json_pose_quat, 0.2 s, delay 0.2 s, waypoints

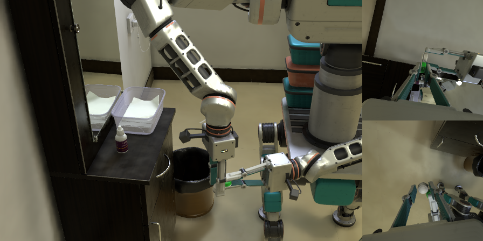R 422 -379 40, 0 0 -100, -93 -36 0, 40. L 386 -349 23, 34 -94 0, 0 0 100, 14. Camera 1382 -346 864, -84 -11 -54, -11 99 -3
{"right": {"position": [0.422, -0.379, 0.040], "rotation": [0.000, 0.826, -0.564, 0.000], "gripper": 0.040}, "left": {"position": [0.386, -0.349, 0.023], "rotation": [0.697, 0.695, 0.123, 0.124], "gripper": 0.014}}

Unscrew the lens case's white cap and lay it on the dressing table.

{"right": {"rotation": [0.001, 0.823, -0.568, 0.000], "gripper": 0.031}, "left": {"position": [0.386, -0.349, 0.024], "rotation": [0.696, 0.696, 0.125, 0.124], "gripper": 0.000}}
